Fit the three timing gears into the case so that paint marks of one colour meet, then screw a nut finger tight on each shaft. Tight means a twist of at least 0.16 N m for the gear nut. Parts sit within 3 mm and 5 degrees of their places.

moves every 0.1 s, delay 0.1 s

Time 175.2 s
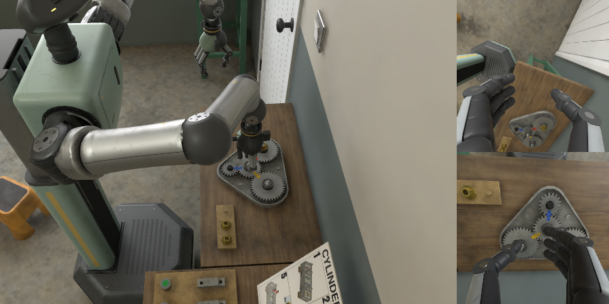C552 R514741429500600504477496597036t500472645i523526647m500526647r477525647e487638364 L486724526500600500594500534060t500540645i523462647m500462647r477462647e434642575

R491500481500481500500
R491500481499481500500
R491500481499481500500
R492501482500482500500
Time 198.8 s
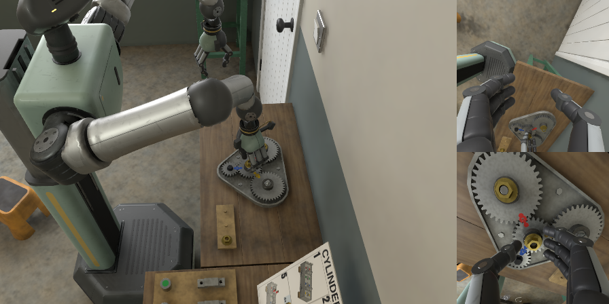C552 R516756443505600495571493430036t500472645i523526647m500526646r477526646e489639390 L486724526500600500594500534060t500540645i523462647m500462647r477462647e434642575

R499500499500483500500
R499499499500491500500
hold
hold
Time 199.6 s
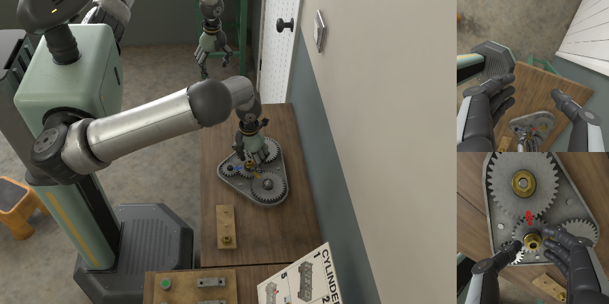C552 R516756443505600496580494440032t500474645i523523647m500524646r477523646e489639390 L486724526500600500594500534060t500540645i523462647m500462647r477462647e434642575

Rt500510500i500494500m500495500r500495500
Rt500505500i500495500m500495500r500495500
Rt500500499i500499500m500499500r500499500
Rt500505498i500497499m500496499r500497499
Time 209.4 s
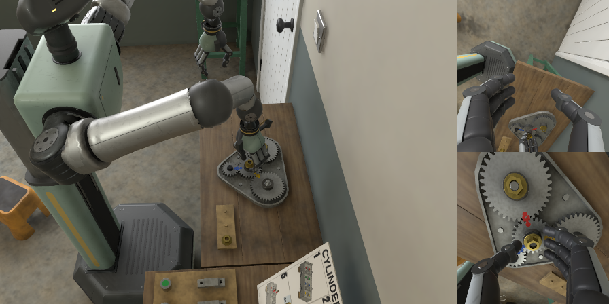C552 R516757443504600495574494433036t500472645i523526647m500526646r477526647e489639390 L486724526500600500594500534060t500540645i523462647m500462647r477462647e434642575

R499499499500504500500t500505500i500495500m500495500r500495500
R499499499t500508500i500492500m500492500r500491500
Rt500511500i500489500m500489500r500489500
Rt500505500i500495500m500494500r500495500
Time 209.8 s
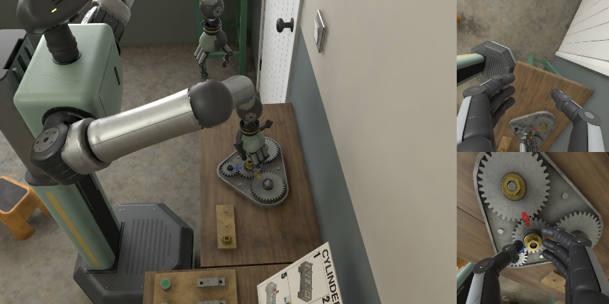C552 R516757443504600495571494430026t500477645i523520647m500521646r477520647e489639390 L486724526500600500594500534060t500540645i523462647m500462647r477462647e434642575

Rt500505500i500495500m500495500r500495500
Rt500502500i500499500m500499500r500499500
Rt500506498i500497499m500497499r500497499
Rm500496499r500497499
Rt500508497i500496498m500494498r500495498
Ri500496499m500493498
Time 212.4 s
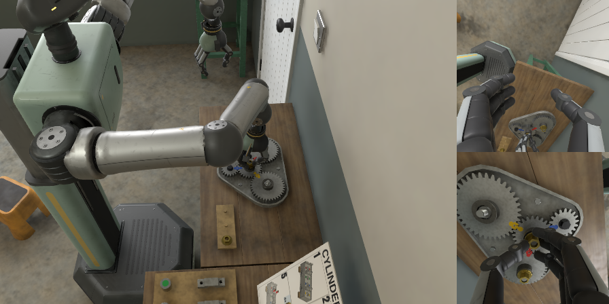C552 R517757443494600502410494544016t500485644i523509645m500518647r477508645e494659378 L486724526500600500594500534060t500540645i523462647m500462647r477462647e434641575

R497500501500549500500t500509496i500499500m500491497r500499500
R498499501500549499500t500511496r500498500e500502494
R497499501501550499500i500498500e500499495
R497500501501550500500 Le502501499
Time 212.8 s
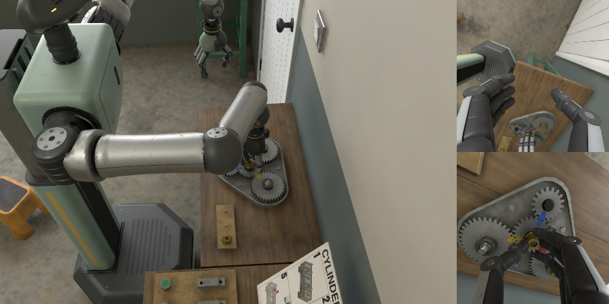C552 R517757442498600505464495593016t500485644i523508645m500518647r477507645e494659374 L486724526500600500594500534060t500540645i523462647m500462647r477462647e434641575

R498500501501550500500t500510496e500502498
R498500502501549500500t500508497i500501500m500492498r500501500
R498500503500549500500t500507497e500499503
R498500502501550500500m500493498e500498505
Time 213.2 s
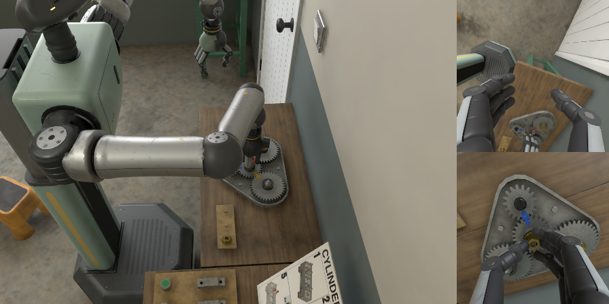C552 R517757442502600505538494592015t500485644i523508645m500518647r477507645e494660373 L486724526500600500594500534060t500540645i523462647m500462647r477462647e434642575

R498500503500550499500t500507497i500501500r500502500e500496506
R499500503500550499500t500508497r500501500e500498508
R499500503501545499500t500509497m500493498r500499500
R500500503501537500500t500512495i500498499m500491497
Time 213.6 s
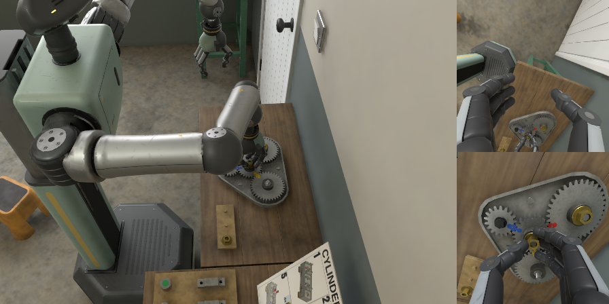C552 R516757442506600502590494543016t500484644i523509645m500518647r477508645e494660375 L486724526500600500594500534060t500540645i523462647m500462647r477462647e434642575

R500500502501528500500t500514494r500497499e501505505
R500500502501519499500t500513495
R500500502500510499500
Rt500512495
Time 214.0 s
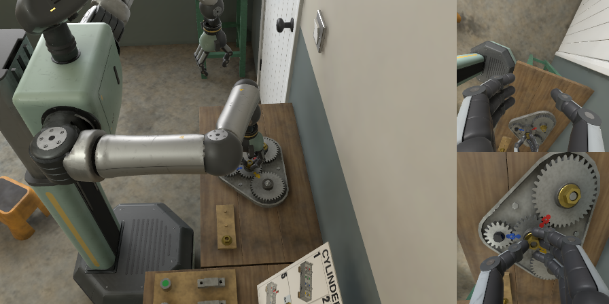C552 R516757442506600500599494513015t500485644i523507644m500518647r477506644e494661376 L486724526500600500594500534060t500540645i523462647m500462647r477462647e434641575

Rt500511496r500501500
hold
Rt500508497m500493498
Rt500503499m500498499r500499500
Rt500499500m500501500r500499500
Ri500501500r500501500
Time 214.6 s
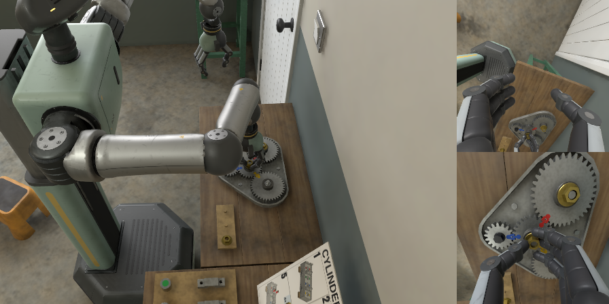C552 R516757442506600500599494513016t500485644i523507644m500518647r477506644e494661376 L486724526500600500594500534060t500540645i523462647m500462647r477462647e434641575

Rt500499500i500502500m500502500
Rm500502500r500502500
Rt500498499i500504500m500504500r500504500
Rt500493500i500510501m500506500r500510501
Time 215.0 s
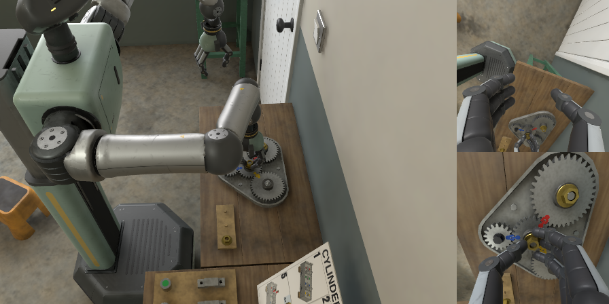C552 R516757443506600500599494513020t500482644i523509644m500520647r477507644e494661376 L486724526500600500594500534060t500540645i523462647m500462647r477462647e434641575

Rt500488500i500514502m500508499r500516502
Rt500487500i500513502m500505499r500514502
R499499499t500494501i500509502m500501500r500510502
Rt500499500i500505501m500499500
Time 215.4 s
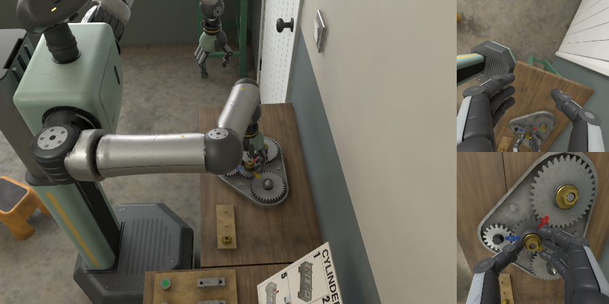C552 R516757443506600500599494514038t500472644i523522646m500527647r477522646e494661376 L486724526500600500594500534060t500540645i523462647m500462647r477462647e434641575

hold
hold
R499499499500494500500t500501500r500501500
R499499499500487500500
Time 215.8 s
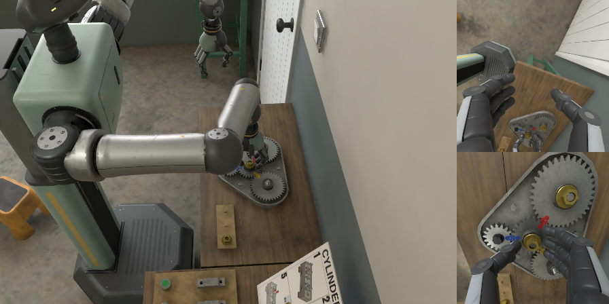C552 R516757443506600500598494517036t500472645i523525647m500526647r477525647e494661376 L486724526500600500594500534060t500540645i523462647m500462647r477462647e434641575

R499499498501479500500
R499499498501472500500
R499499498500463500500e499491499
R500499498500456500500
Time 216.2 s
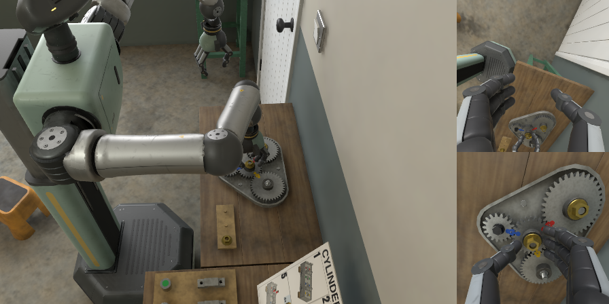C552 R516757443505600503587494549036t500472645i523525647m500526647r477526647e494660375 L486724526500600500594500534060t500540645i523462647m500462647r477462647e434641575

R500499499500451500500
R500499499500449500500e498487503
R500499499500449500500
R500499499500449500500
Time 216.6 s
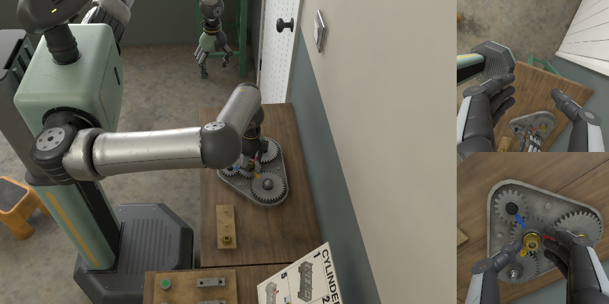C552 R517757442501600506521494598036t500472645i523525647m500526647r477526647e493653375 L486724526500600500594500534060t500540645i523462647m500462647r477462647e434642575

R499499500500448500500e498487510
R499500499500447500500
R500499499500447500500
R499500500500447500500e497486516
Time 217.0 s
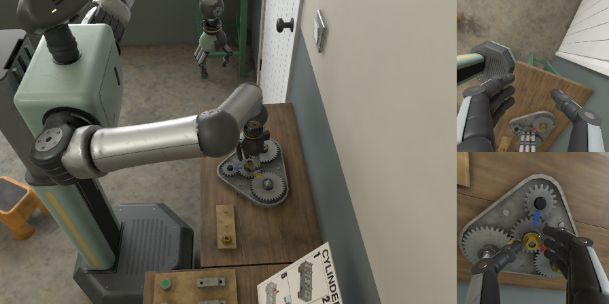C552 R517757443497600505446494584036t500472645i523525647m500526647r477526647e492648380 L486724526500600500594500534060t500540645i523462647m500462647r477462647e434642575

R500499500501448500500
R500499500500447500500
R499499499500448500500e496493516
R499499499500449500500e498499511
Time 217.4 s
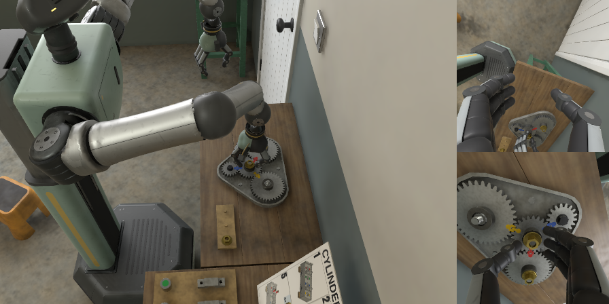C552 R517757443494600501402494520036t500472645i523525647m500526647r477526647e490642387 L486724526500600500594500534060t500540645i523462647m500462647r477462647e434642575

R499499499500448500500e500502509
R499498499500447500500e500501509
R498499499500447500500e499500509
R498500499500448500500
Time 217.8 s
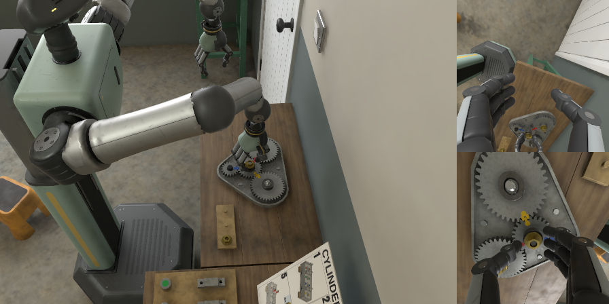C552 R517757443494600496417493445036t500472645i523525647m500526647r477526647e490642390 L486724526500600500594500534060t500540645i523462647m500462647r477462647e434642575

R499499500500448500500e498498507
R499499500501448500500e501503502
R499500499501448500500e500500502
R498499499500448500500e500499502
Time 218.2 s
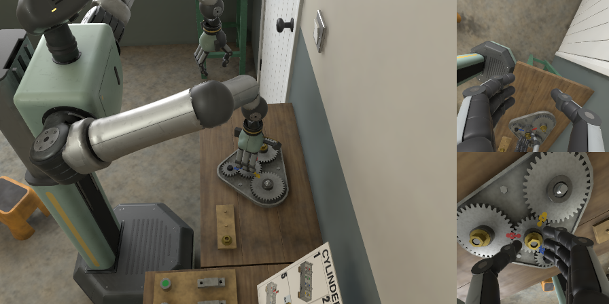C552 R517757443498600494481494402036t500472645i523525647m500526647r477526647e489641392 L486724526500600500594500534060t500540645i523462647m500462647r477462647e434642575

R498499499500450500500
R498499499500454500500e499500500
R499499499500460500500
R499500499500467500500e501501498
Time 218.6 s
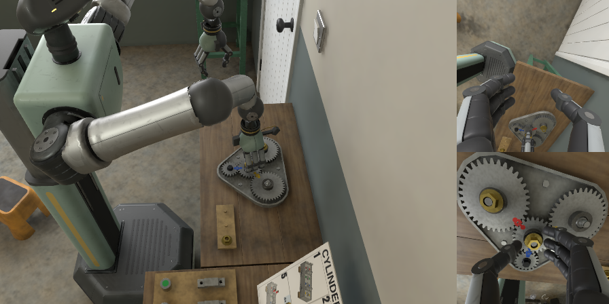C552 R516757443503600494549494413036t500472645i523525647m500526647r477526647e489640392 L486724526500600500594500534060t500540645i523462647m500462647r477462647e434642575

R499499499500476500500e503504495
R499500498500484500500
R499499499500492500500
hold
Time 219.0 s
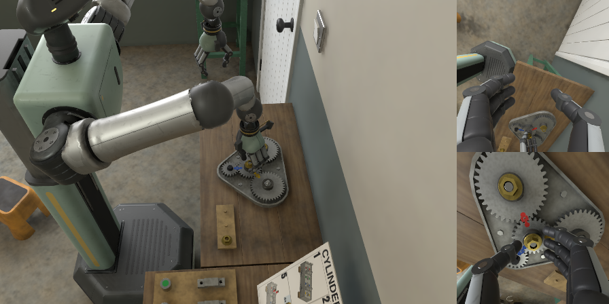C552 R516757443504600495570493429036t500472645i523525647m500526647r477526647e489640390 L486724526500600500594500534060t500540645i523462647m500462647r477462647e434642575

hold
R499500499501500500500
hold
hold
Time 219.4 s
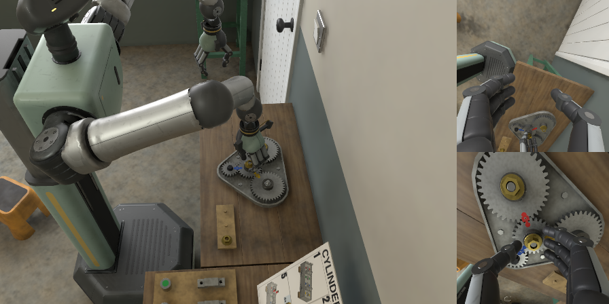C552 R516757443504600495570494429036t500472645i523525647m500526647r477526647e489640390 L486724526500600500594500534060t500540645i523462647m500462647r477462647e434642575

R499499499500499500500t500501500i500498500m500498500r500498500
R499498499t500504500i500495500m500494500r500495500
R499498499500499500500t500508500i500492500m500491500r500491500
Rt500511500i500490500m500489500r500489500
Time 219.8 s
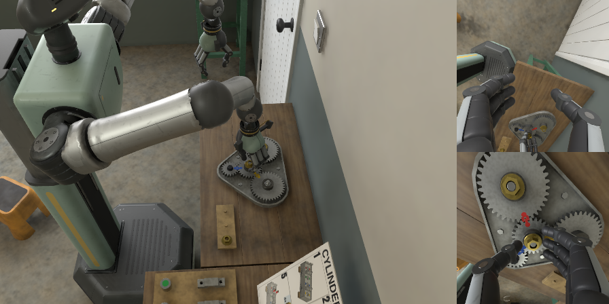C552 R516757443504600495571494430028t500475645i523521647m500521647r477522647e489640390 L486724526500600500594500534060t500540645i523462647m500462647r477462647e434642575

Rt500510500i500495500m500494500r500495500
Rt500504500i500495500m500495500r500495500
Rt500499500i500499500m500498499r500499500
Rt500504498i500497499m500495498r500496499
Rt500511496i500495498m500492497r500494498
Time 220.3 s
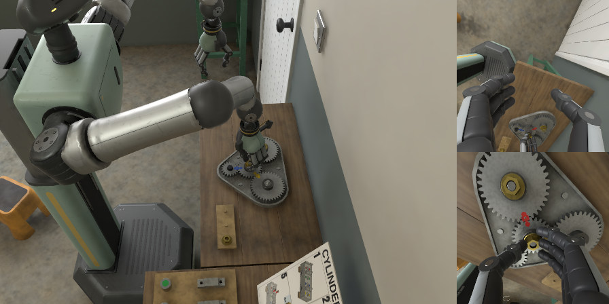C552 R516757443504600495571494430017t500482645i523515647m500517647r477514647e489640390 L486724526500600500594500534060t500540645i523462647m500462647r477462647e434642575

Rt500515494i500493497m500490496r500492497
hold
Ri500495499m500487496
R500499498500501500500r500498499
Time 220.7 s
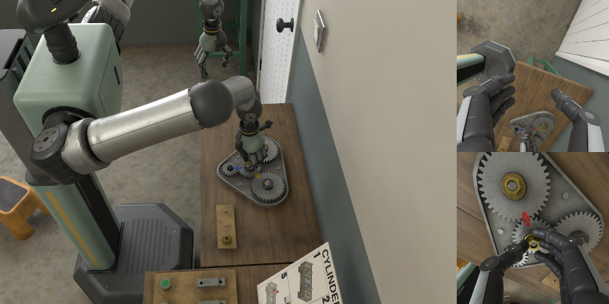C552 R516757443504600495571494430015t500485644i523508644m500518647r477507644e489640390 L486724526500600500594500534060t500540645i523462647m500462647r477462647e434642575

R500499498500507500500m500486495
R500500499500515500500m500486495
R500500499500525500500r500499500
R500499499500534500500t500511496
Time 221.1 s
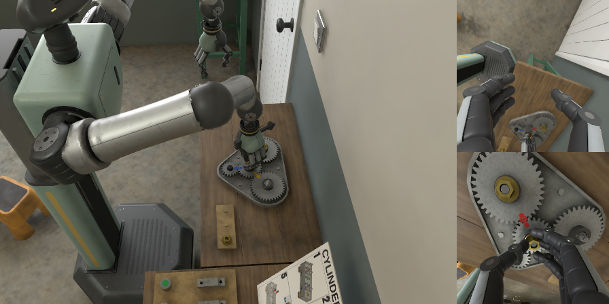C552 R516757443503600494554493416015t500485644i523506644m500518647r477506643e490642390 L486724526500600500594500534060t500540645i523462647m500462647r477462647e434642575

R500500499501542500500
R500500498501547499500t500510496i500501500
R499500498500549500500r500501500
R499500499500550500500t500509497m500487496r500501501
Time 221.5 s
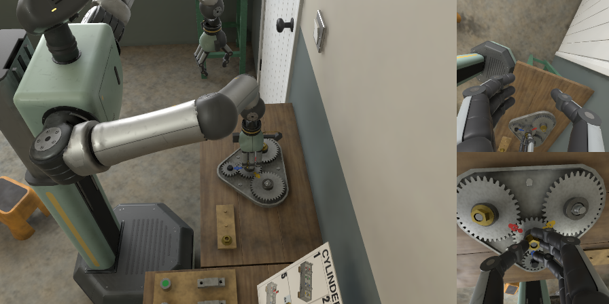C552 R517757443499600494489494401015t500485644i523507644m500518647r477506644e492648387 L486724526500600500594500534060t500540645i523462647m500462647r477462647e434642575

R499499499500551500500t500508497
R499499499500549500500i500501501r500501501
R499500499500549500500
R499500500500550500500t500507497m500489496e502511493
